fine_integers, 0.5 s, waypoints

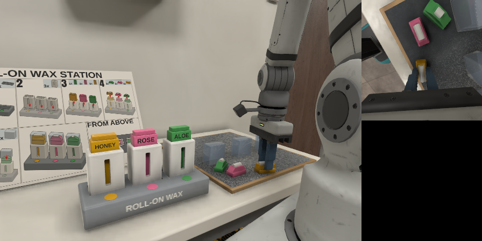R 306 -216 35, 0 0 -100, 91 -41 0, 17. Camera 27 303 261, 76 -61 -21, -62 -78 3
30579,-21587,3480,26363,17037,6,1696

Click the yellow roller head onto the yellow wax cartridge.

30921,-20486,10187,26361,17035,7,40
